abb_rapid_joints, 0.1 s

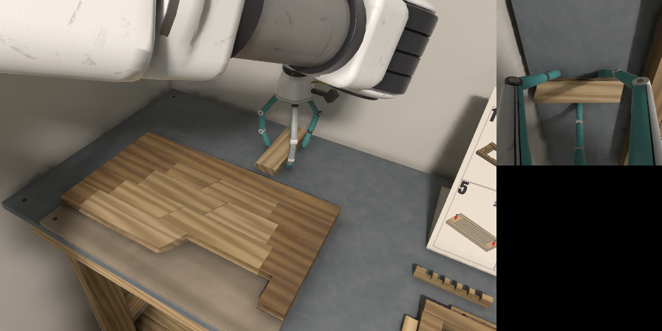R joints 61 42 -74 47 -103 73 57, 629 -388 13, 0 0 -100, -59 81 0, 88, tips 0 -50 199, 44 25 199, -44 25 199. Torso joints 491. Base. Camera -84 -363 563, 76 7 -65, 12 -99 3
MoveAbsJ [61.0,42.4,-73.7,47.1,-103.4,72.6,57.4], vmax, fine, tool0;
g_MoveTo 88.0;
Set_thumb [0.0,-50.4,199.3];
Set_index [43.7,25.0,199.2];
Set_middle [-43.8,25.1,199.2];
Set_torso [490.9];
Set_base [0.0,0.0,0.0];

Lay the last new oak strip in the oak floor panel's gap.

g_MoveTo 70.1;
Set_thumb [0.0,-37.4,199.3];
Set_index [32.7,19.0,199.2];
Set_middle [-32.8,19.1,199.2];
Set_base [0.0,0.1,0.0];
